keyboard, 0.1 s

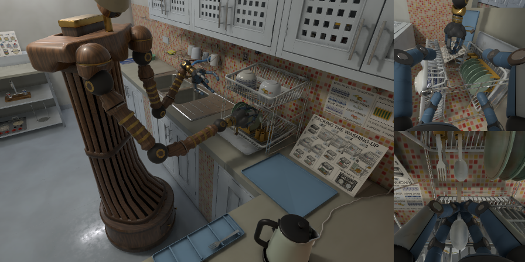R 376 742 1364, 86 -1 52, -37 -71 60, 3, tips 0 -9 178, 9 2 178, 2 14 178, -13 -3 178. L 90 659 1616, 62 32 -72, -72 59 -36, 130, tips 0 75 179, 74 0 179, 0 -75 179, -74 0 179. Base. Camera 980, 0 54 84, 100 0 0

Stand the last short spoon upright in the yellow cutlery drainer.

R> a11 s8 x3
